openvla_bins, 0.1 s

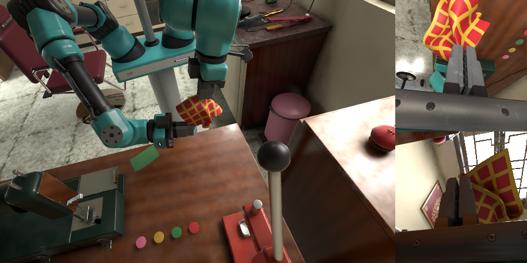R -24 -7 585, 100 -6 7, -9 -78 62, 2. L 19 -101 515, -10 65 75, 24 75 -62, 2. Camera 599, -11 -62 -78

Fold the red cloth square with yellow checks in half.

129 128 128 128 128 128 0 128 128 128 128 128 128 0
